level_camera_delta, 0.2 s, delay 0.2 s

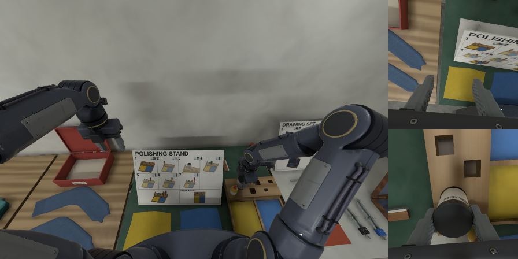R 243 707 347, 0 100 0, 8 0 -100, 50. L -297 430 336, 0 100 0, 100 0 7, 55. Base. Camera 812, 0 71 71, 100 0 0

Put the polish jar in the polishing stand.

R499510500500500500496 L500500500500500500500 B500500500
